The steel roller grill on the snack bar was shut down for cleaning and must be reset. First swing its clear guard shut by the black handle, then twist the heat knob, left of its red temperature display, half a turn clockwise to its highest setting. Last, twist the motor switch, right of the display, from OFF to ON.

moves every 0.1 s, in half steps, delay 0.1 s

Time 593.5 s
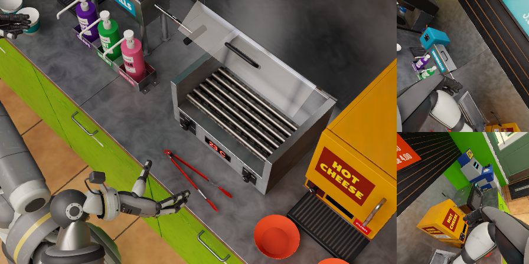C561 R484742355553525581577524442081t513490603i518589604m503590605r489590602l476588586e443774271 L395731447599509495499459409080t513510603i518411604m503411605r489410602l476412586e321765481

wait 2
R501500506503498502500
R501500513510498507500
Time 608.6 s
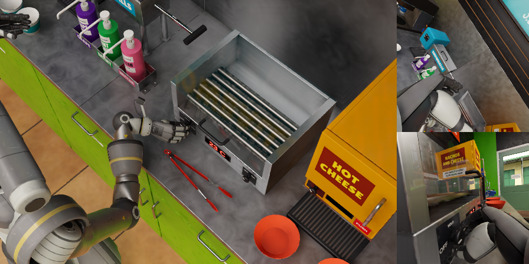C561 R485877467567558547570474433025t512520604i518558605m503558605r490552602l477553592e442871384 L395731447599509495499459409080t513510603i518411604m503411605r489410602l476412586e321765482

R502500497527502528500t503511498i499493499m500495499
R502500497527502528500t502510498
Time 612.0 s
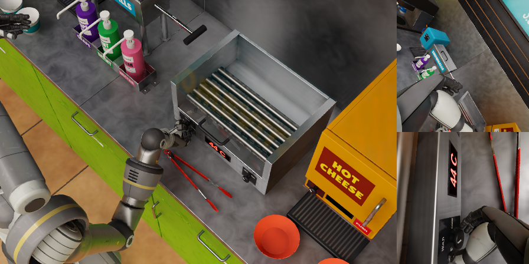C561 R485877466522537590545579457045t513510605i518567606m503567606r489566602l477567592e439878372 L395731447599509495499459409080t513510603i518411604m503411605r489410602l476412586e321765481

R499498502474500474500
R498496503475500473500
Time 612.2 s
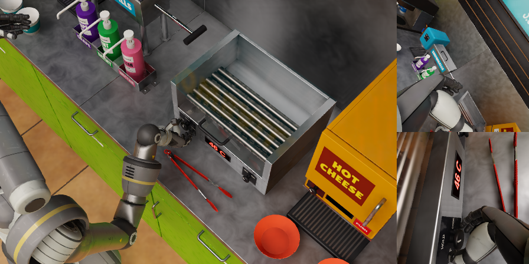C561 R485877466525542587550571451044t513511605i518567606m503567606r489568602l477569592e440878372 L395731447599509495499459409080t513510603i518411604m503411605r489410602l476412586e321765481

R498496503473500472500
R498498503473500472500
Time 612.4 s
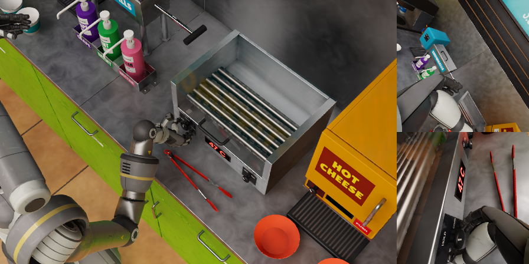C561 R485877466529548583557560445044t513511605i518568606m503567606r489568602l477569592e441876374 L395731447599509495499459409080t513510603i518411604m503411605r489410602l476412586e321765481

R498498503473500472500e517488514
R496500502474500474500
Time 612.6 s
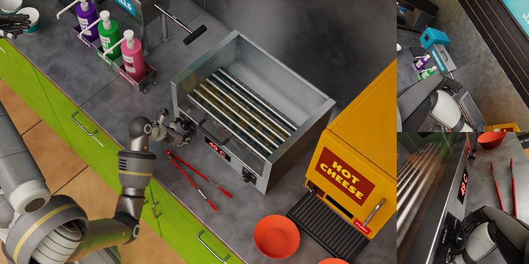C561 R485877466535553578563548439044t513511605i518568606m503567606r489568602l477570592e442875376 L395731447599509495499459409080t513510603i518411604m503411605r489410602l476412586e321765481

R499500502474500474500
R498498503473500472500
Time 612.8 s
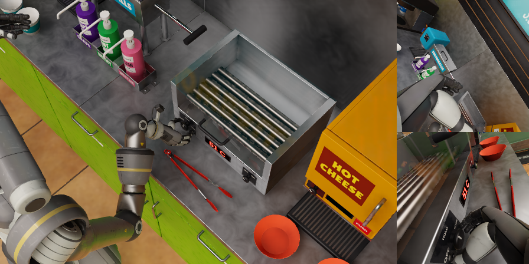C561 R485877466540557572567535435044t513511605i518568606m503567606r489568602l477570592e444874377 L395731447599509495499459409080t513510603i518411604m503411605r489410602l476412586e321765482

R498498503473500472500
R496500502475500473500
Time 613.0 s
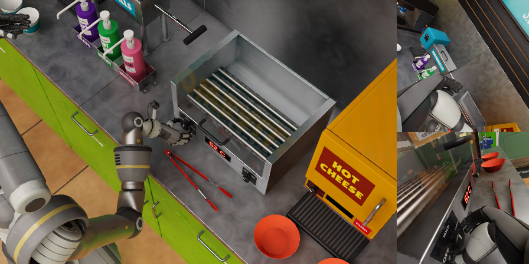C561 R485877466547559566570521432044t513511605i518568606m503567606r489568602l477570592e445873379 L395731447599509495499459409080t513510603i518411604m503411605r489410602l476412586e321765482

R496500502475500473500e512486514
R498500503473500472500
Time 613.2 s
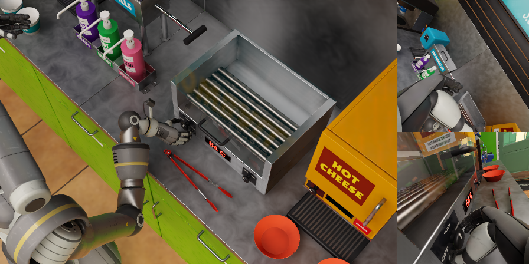C561 R485877466554560559572503430044t513511605i518568606m503567606r489568602l477570592e446871381 L395731447599509495499459409080t513510603i518411604m503411605r489410602l476412586e321765482

R498500503473500472500
R496502502474500474500
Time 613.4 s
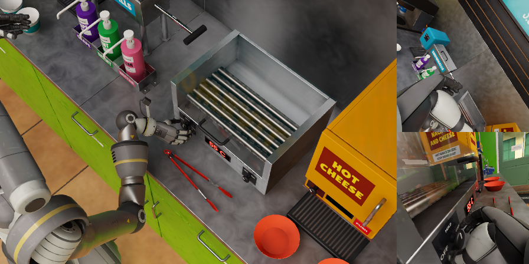C561 R485877466559560554571492430044t513511605i518568606m503567606r489568602l477570592e447870382 L395731447599509495499459409080t513510603i518411604m503411605r489410602l476412586e321765481

R498500503475500473500
R498502503473500472500
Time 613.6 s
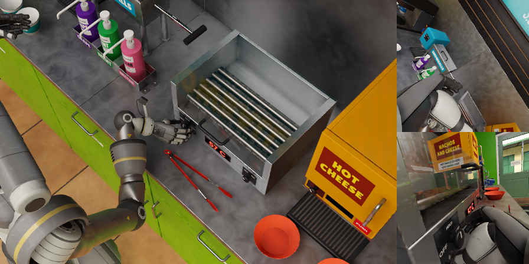C561 R485877466567558546569474433044t513511605i518568606m503567606r489568602l477570592e447868384 L395731447599509495499459409080t513510603i518411604m503411605r489410602l476412586e321765482

R498502503474500474500
R498500503477500477500
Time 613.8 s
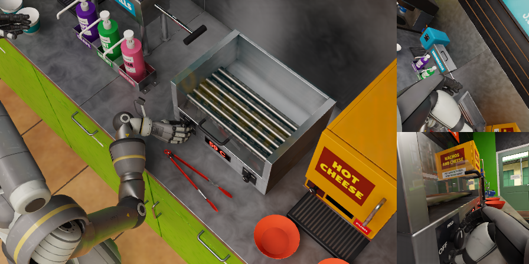C561 R485877466571556542567463435044t513511605i518568606m503567606r489568602l477570592e447868385 L395731447599509495499459409080t513510603i518411604m503411605r489410602l476412586e321765482

R499502502481500479500
R500502500489500488500
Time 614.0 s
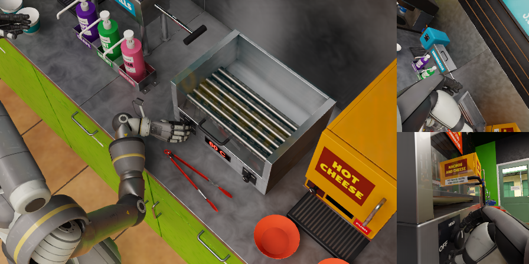C561 R485877467576553537563453439044t513511605i518568606m503567606r489568602l477570592e447867386 L395731447599509495499459409080t513510603i518411604m503411605r489410602l476412586e321765482

R500500500
hold
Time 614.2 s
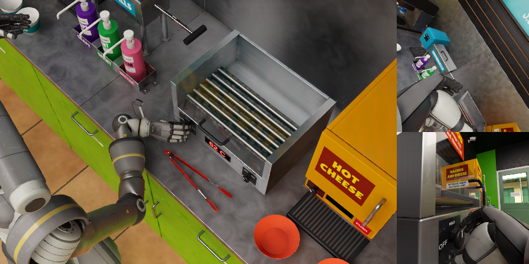C561 R485877467578551536561448440044t513511605i518568606m503567606r489568602l477570592e447867387 L395731447599509495499459409080t513510603i518411604m503411605r489410602l476412586e321765482

hold
Rt500504500i500496500m500496500r500496500l500497500
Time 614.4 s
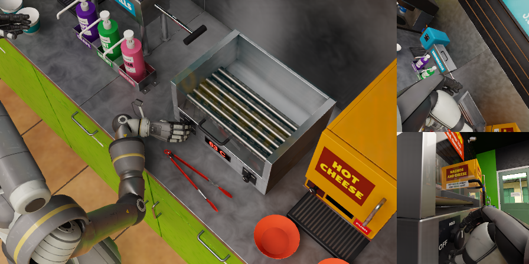C561 R485877467578551536561449440044t513511605i518568606m503567606r489568602l477570592e447867387 L395731447599509495499459409080t513510603i518411604m503411605r489410602l476412586e321765482

R498500499t500508500i500493500m500493500r500493500l500493500
Rt500511500i500490500m500493500r500490500l500490500
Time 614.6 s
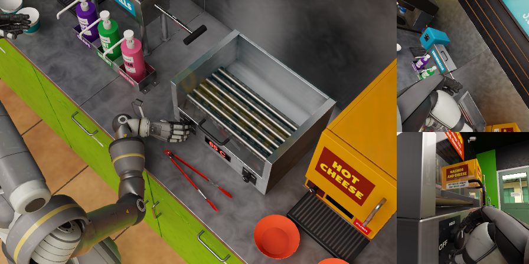C561 R485877467578552536561449440040t513513605i518566606m503565606r489566602l477568592e447867387 L395731447599509495499459409080t513510603i518411604m503411605r489410602l476412586e321765482

R500500500498500499500t500505500i500494500m500494500r500495500l500495500
Rt500500499m500497500r500495500l500496500
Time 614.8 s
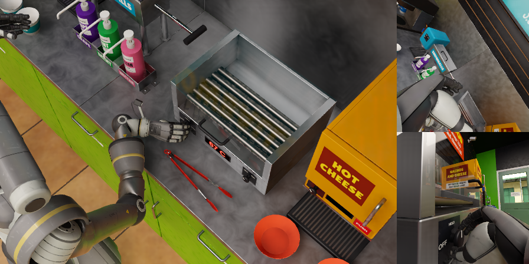C561 R484877466578552536561448440029t513518605i518560606m503560606r489559602l477561592e447867387 L395731447599509495499459409080t513510603i518411604m503411605r489410602l476412586e321765482

R500500500500500503500t501512497i499493498m501497499r500495500l500495500e507496500
R500498500507500507500t502525492i499487496m501495498
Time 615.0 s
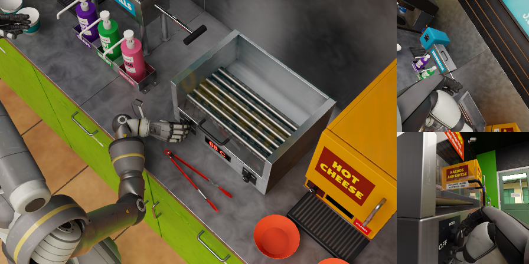C561 R484877466578552535561448440029t513518604i518560606m503559606r489558602l477560592e447867387 L395731447599509495499459409080t513510603i518411604m503411605r489410602l476412586e321765482

R501498498514500515500t503531489i499483495m500493497
R502498497519500521500t504529489i499485495m500493497
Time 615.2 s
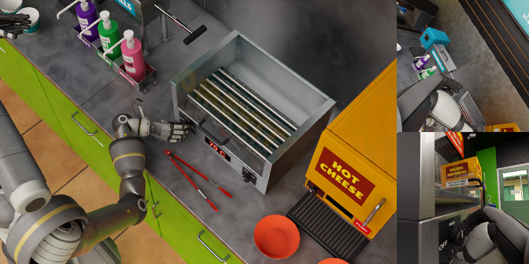C561 R484877467576553537563453439025t511520604i518558605m504558605r489555602l477556592e448866387 L395731448599509495499459409080t513510603i518411604m503411605r489410602l476412586e321765482

R503498495524500524500t505525492i499485496m500492498r500498500l500498500
R503498495527500528500
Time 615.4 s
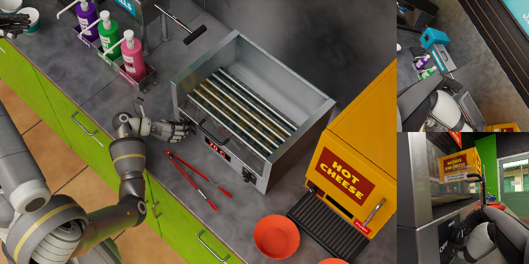C561 R484877467570557544568467435024t511521604i518558605m503558605r490554602l477556592e447868385 L395731447599509495499459409080t513510603i518411604m503411605r489410602l476412586e321765482

R503498495527502528500t505522493i499487496m501493498
R503500495527502528500t504518495i499489497m501495498
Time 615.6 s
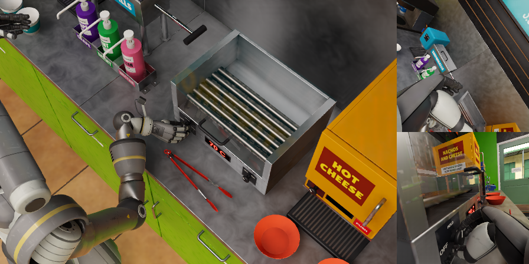C561 R484877467565559548571478433025t511521604i518558605m503558605r490553602l477554592e447868384 L395731447599509495499459409080t513510603i518411604m503411605r489410602l476412586e321765482

R503500495527502528500t504514497i499491498m500496499e499508484
R503500495528500527500t504511497i499493498m500497499
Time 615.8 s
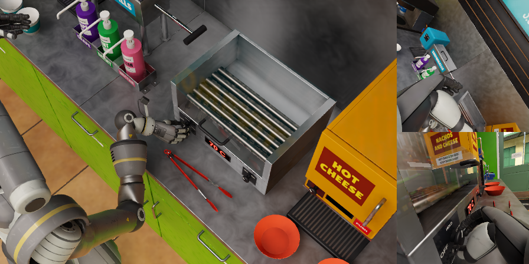C561 R485877466557561556572496431025t511520604i518558605m503558605r490552602l477554592e447870382 L395731447599509495499459409080t513510603i518411604m503411605r489410602l476412586e321765482

R502502497526500526500t504509498i499494498
R502502497525502527500t504508498
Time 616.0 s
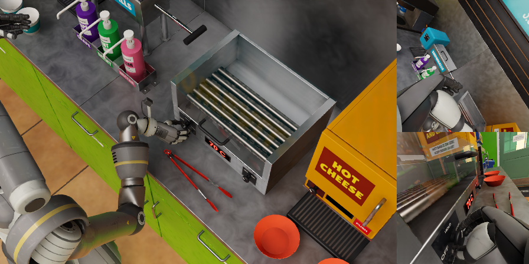C561 R485877466551560562572510431026t512520604i518559605m503558605r490552602l477554592e446871380 L395731447599509495499459409080t513510603i518411604m503411605r489410602l476412586e321765482

R502500497527502528500t503511498
R502500497527500528500t503517496i499490498m500496499
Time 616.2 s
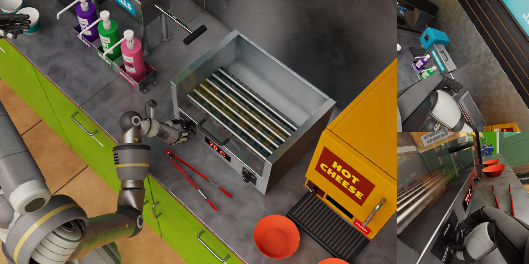C561 R485877466545558568570525433026t513520604i518559605m503558605r490552602l477554592e445873379 L395731447599509495499459409080t513510603i518411604m503411605r489410602l476412586e321765482

R502502497525500527500t503522494i499487497m500494498e496510485
R502502497525502527500t504522493
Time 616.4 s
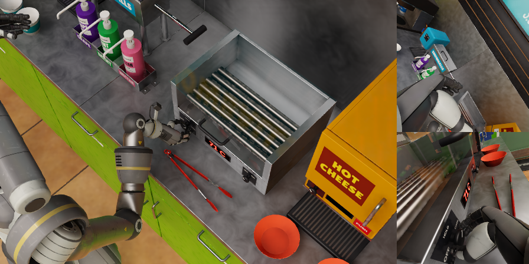C561 R485877466540557572568535435026t513520604i518559605m503558605r490552602l477554592e444873378 L395731447599509495499459409080t513510603i518411604m503411605r489410602l476412586e321765482

R503502495527502528500t504521494i499486496m500493498r500499500l500499500
R502504497527500528500t504519494
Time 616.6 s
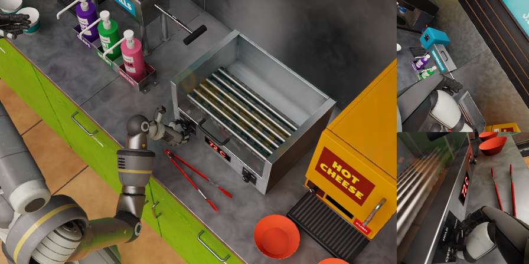C561 R485877466533552579562552441025t512521604i518559606m503558605r490552602l477554592e443875375 L395731447599509495499459409080t513510603i518411604m503411605r489410602l476412586e321765482

R502504497525500527500t504517495i499488497m501494498
R502504497525502527500t504516496i499489498m501495499e490510486
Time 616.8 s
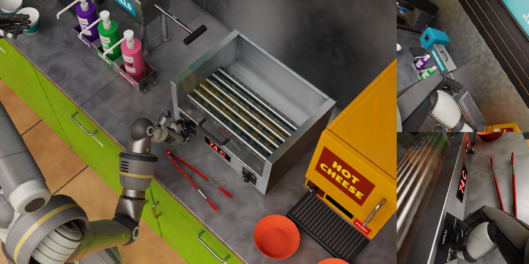C561 R485877466529548583558561445025t512521604i518558605m503558605r490552602l477553592e442876375 L395731447599509495499459409080t513510603i518411604m503411605r489410602l476412586e321765482

R502504497527502528500t503514497i499490498m501496499
R501504498527500528500t503513497i499491498m500496499
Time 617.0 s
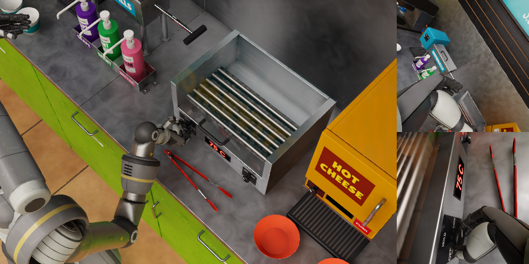C561 R485877466525542587550571451026t513520604i518558606m503558605r490551602l477553592e441877373 L395731447599509495499459409080t513510603i518411604m503411605r489410602l476412586e321765482

R501504498525500527500t503512498i500492498
R501504498522500525500t503510498i500493498m500497499
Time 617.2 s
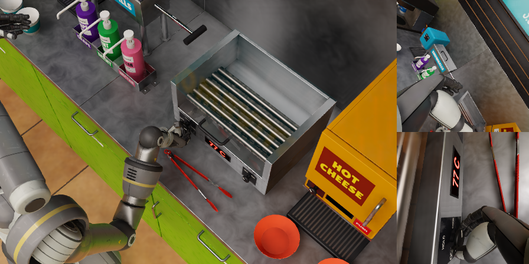C561 R485877466519533592540583461026t513520604i518558606m503558605r490551602l477553592e438879371 L395731447599509495499459409080t513510603i518411604m503411605r489410602l476412586e321765482

R501504498519500521500
R500502500511502512500t502509498i499494498m500498499
